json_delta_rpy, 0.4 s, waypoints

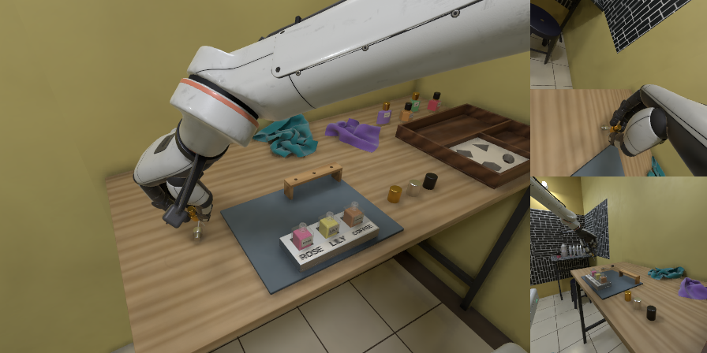R 546 297 148, 22 -26 -94, 76 65 0, 10, tips 22 49 176, 34 81 178, 9 79 177, -14 61 79, -31 60 72. Camera 112 348 513, 75 -33 -58, -42 -91 -3

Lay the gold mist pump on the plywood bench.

{"arm": {"position": {"x": -5.3, "y": 9.3, "z": -23.0}, "rotation": {"roll": -10.3, "pitch": -8.9, "yaw": 1.9}, "grip": 0.00, "thumb": {"thumb_x": 1.0, "thumb_y": 12.0, "thumb_z": -3.0}, "index": {"index_x": -2.2, "index_y": -9.7, "index_z": -3.3}, "middle": {"middle_x": 0.0, "middle_y": -3.0, "middle_z": -1.0}, "ring": {"ring_x": -0.7, "ring_y": -0.4, "ring_z": 0.3}, "little": {"little_x": 0.7, "little_y": -0.4, "little_z": 0.4}}}
